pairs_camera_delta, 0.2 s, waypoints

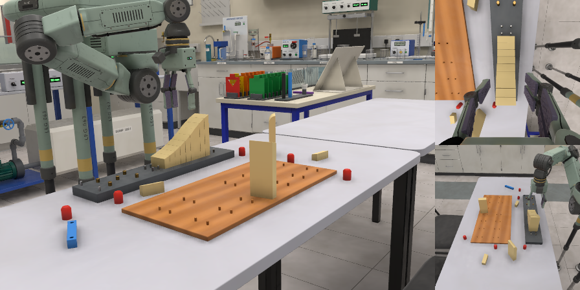R -100 -115 1223, 4 97 22, -76 -12 64, 67. Base. Camera 1081, -4 -98 -22

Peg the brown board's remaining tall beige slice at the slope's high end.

position x=+11 y=-10 z=-19 rotation rx=+0.0 ry=-0.5 rz=-0.1 grip=+5 | base forward=+0 left=+0 turn_left=+0.0
